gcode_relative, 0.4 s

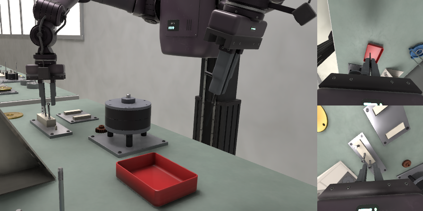R 542 -180 90, 1 7 -100, -87 50 3, 19. L 460 428 222, 4 -26 -97, 99 14 0, 5. Base. Camera 855 725 293, -64 -74 -22, -76 65 4

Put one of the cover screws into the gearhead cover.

T1 G91 G1 X-0.5 Y-0.4 Z-0.1 A0.4 B0.2 C0.0 S0.0
T2 G91 G1 X0.0 Y0.0 Z0.0 A0.0 B0.0 C0.0 S0.0
